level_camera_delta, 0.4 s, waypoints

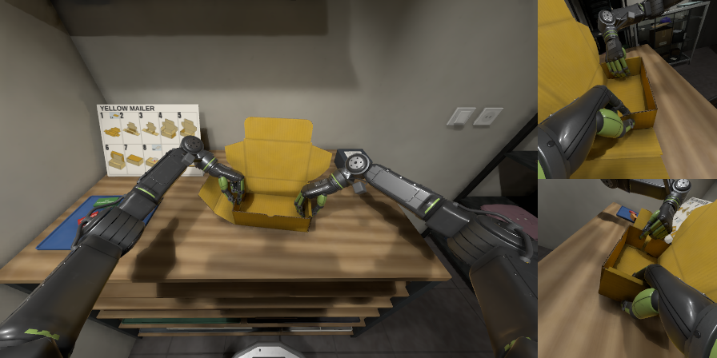R 130 482 389, -17 96 -24, -98 -12 18, 8, tips 11 38 123, 21 60 123, 4 62 124, -12 60 121, -27 68 109. L -108 443 413, 17 89 -43, -98 11 -15, 0, tips 15 -41 124, 17 -52 125, 7 -45 63, -10 -43 56, -22 -42 51. Base. Head 0 40. Camera 503, 0 64 77, 100 0 0

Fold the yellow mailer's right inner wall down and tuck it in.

R502506498499499489492t505514495i500498500m500500500r500499500l500499500 L500476498499500500500t500504500i500496500m500500500r500500500l500500500 B500500500
